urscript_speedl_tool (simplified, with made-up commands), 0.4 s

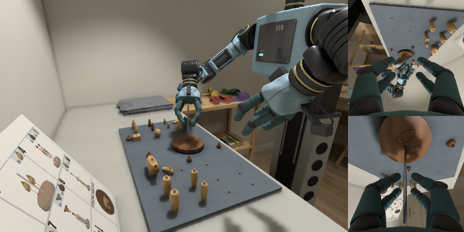R 48 257 657, -8 81 -59, 99 0 -14, 20, tips 19 -18 131, 19 18 131, -19 18 131, -19 -18 131. L 177 158 400, -28 75 60, -91 0 -42, 45, tips 19 30 131, 19 -31 131, -19 -31 131, -19 30 131. Base. Camera 1165, -1 34 94, 100 2 0

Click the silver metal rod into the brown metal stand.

right: speedl(in_tool([-0.079, -0.001, -0.114, 0.00, 0.00, 0.00]), a=5)
right: rq_move(209)
right: set_thumb([0.000, 0.000, 0.000])
right: set_index([0.000, 0.000, 0.000])
right: set_middle([0.000, 0.000, 0.000])
right: set_ring([0.000, 0.000, 0.000])
left: speedl(in_tool([0.000, 0.000, 0.000, 0.00, 0.00, 0.00]), a=5)
left: rq_move(153)
left: set_thumb([0.000, 0.000, 0.000])
left: set_index([0.000, 0.000, 0.000])
left: set_middle([0.000, 0.000, 0.000])
left: set_ring([0.000, 0.000, 0.000])
set_base([0.000, 0.000, 0.000])
